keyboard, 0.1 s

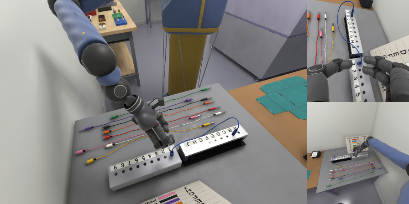R 33 482 267, 59 79 -16, 6 -23 -97, 25, tips 0 -25 159, 15 23 160, -15 22 160. Base. Camera 652, -4 73 68, 100 5 0

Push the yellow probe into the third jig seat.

> d6 r1 w5 k3 q5 j2
